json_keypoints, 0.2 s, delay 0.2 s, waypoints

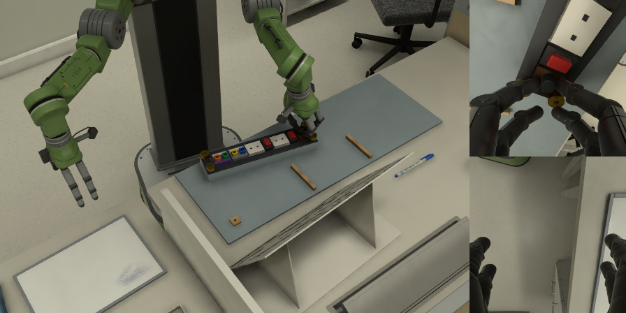R 407 -428 92, 0 0 -100, 97 25 0, 126, tips 18 -74 147, 18 74 147, -18 74 147, -18 -74 147. L 443 203 78, -10 24 -97, -92 -40 0, 17, tips 18 16 147, 18 -17 146, -18 -13 147, -18 13 147. Base. Camera 1370 -361 1129, -63 24 -74, 37 93 -2
{"right": {"points": [407.2, -428.3, 211.7, 336.8, -446.7, 91.5, 478.1, -409.5, 91.9], "thumb": [18.4, -73.8, 146.7], "index": [18.4, 73.7, 146.7], "middle": [-18.4, 73.7, 146.7], "ring": [-18.4, -73.7, 146.7]}, "left": {"points": [455.4, 174.1, 193.5, 426.1, 195.5, 77.7, 459.7, 210.3, 77.7], "thumb": [18.4, 15.7, 147.3], "index": [18.4, -17.1, 146.4], "middle": [-18.4, -12.6, 146.8], "ring": [-18.4, 12.8, 146.9]}, "base": [0.0, 0.0, 0.000]}

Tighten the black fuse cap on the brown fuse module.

{"right": {"points": [406.7, -427.6, 211.9, 336.6, -446.7, 91.7, 477.8, -409.5, 92.1], "index": [18.4, 73.6, 146.7], "middle": [-18.4, 73.6, 146.7], "ring": [-18.4, -73.6, 146.7]}, "left": {"points": [448.1, 173.3, 193.7, 441.2, 205.3, 77.8, 461.1, 203.5, 77.8], "thumb": [18.4, 7.2, 143.0], "index": [18.4, -3.3, 141.2], "middle": [-18.4, 0.1, 141.0], "ring": [-18.4, -0.7, 140.9]}, "base": [-0.1, 0.3, 0.000]}
